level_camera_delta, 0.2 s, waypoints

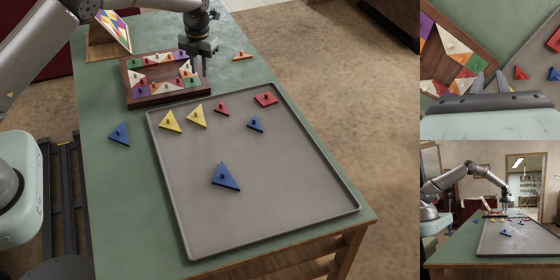R -63 709 1003, 0 100 0, 86 0 -51, 28. Base. Camera 800, -3 71 70, 100 5 0

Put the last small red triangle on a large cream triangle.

R523501467500502500500
